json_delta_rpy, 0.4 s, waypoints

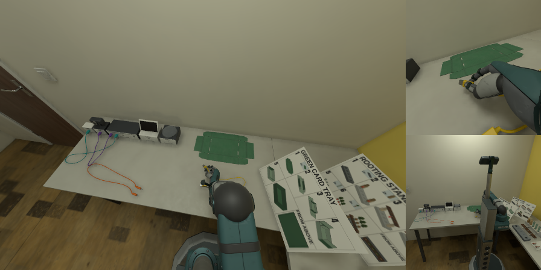R -111 574 33, -66 41 -63, 56 83 -6, 0, tips 30 53 118, 23 73 126, 5 40 64. Base. Head 100 54. Camera -73 245 877, -10 58 -81, 98 17 0

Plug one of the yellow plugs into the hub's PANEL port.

{"arm": {"position": {"x": -7.5, "y": 2.7, "z": 11.4}, "rotation": {"roll": -16.1, "pitch": 19.0, "yaw": -19.4}, "thumb": {"thumb_x": -1.0, "thumb_y": 14.3, "thumb_z": -8.3}, "index": {"index_x": -1.0, "index_y": -14.5, "index_z": -3.4}, "middle": {"middle_x": 0.0, "middle_y": 0.0, "middle_z": -0.1}}}
